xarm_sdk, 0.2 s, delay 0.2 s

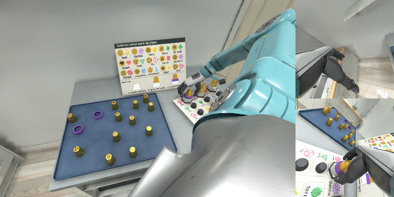R 254 -624 884, 0 0 -100, 78 63 0, 60, tips 15 9 125, 21 84 125, 4 84 125. L 520 226 1426, 0 0 -100, -100 0 0, 96, tips 15 12 123, 21 -106 124, 4 -106 125. Base. Head -52 46. Camera 104 -63 1405, 43 -55 -72, -79 -62 0
right.set_servo_cartesian([253.8, -624.5, 883.6, 179.9, -0.2, 128.9])
right.set_gripper_position(530)
right.move_thumb(14.8, 9.3, 124.5)
right.move_index(21.5, 84.4, 125.5)
right.move_middle(4.1, 83.9, 125.0)
left.set_servo_cartesian([520.5, 225.9, 1426.4, 179.8, 0.0, -90.0])
left.set_gripper_position(850)
left.move_thumb(15.2, 12.0, 123.1)
left.move_index(21.2, -105.7, 124.2)
left.move_middle(4.1, -106.2, 125.3)
base.move(0.0, 0.0, 0.0)
head.move(-52.0, 46.0)

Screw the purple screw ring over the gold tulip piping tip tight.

right.set_servo_cartesian([254.1, -624.5, 883.4, 179.9, -0.2, 128.6])
right.set_gripper_position(441)
right.move_thumb(14.8, 14.3, 124.5)
right.move_index(21.5, 79.4, 125.5)
right.move_middle(4.1, 78.9, 125.0)
left.set_servo_cartesian([520.5, 225.8, 1426.4, 179.8, 0.0, -90.0])
base.move(0.1, 0.0, 0.0)
